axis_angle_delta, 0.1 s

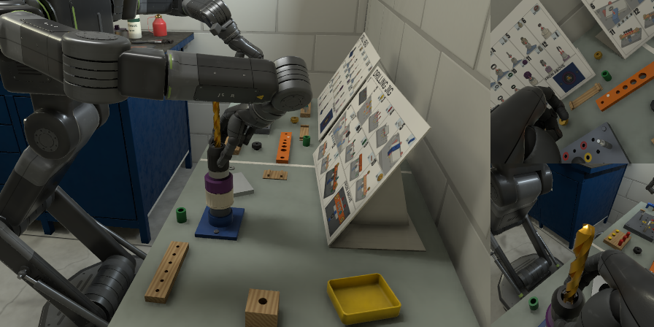R 437 -249 971, -44 -18 -88, -38 92 0, 40, tips 15 18 124, 24 73 126, 6 73 125, -10 40 66, -22 39 59. L 432 273 971, 0 -1 -100, -100 0 0, 33, tips 15 -14 108, 16 -80 109, 6 -44 74, -10 -41 66, -22 -40 60. Base. Camera 595 -978 1334, -13 88 -46, 99 14 -1

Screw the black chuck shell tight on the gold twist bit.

right position: 0.0 -0.1 -0.1; rotation: 0.00 0.01 -1.00 9.0; gripper: 2.3; thumb: 0.1 1.5 -0.3; index: -0.1 -0.7 -0.2; middle: 0.0 -0.5 -0.2; ring: 0.0 0.0 -0.3; little: 0.1 0.0 -0.3
left position: 0.0 0.0 0.0; gripper: 3.3; thumb: 0.0 0.0 0.0; index: 0.0 0.0 0.0; middle: 0.0 0.0 0.0; ring: 0.0 0.0 -0.1; little: 0.0 0.0 0.0
base: 0.0 0.0 0.0
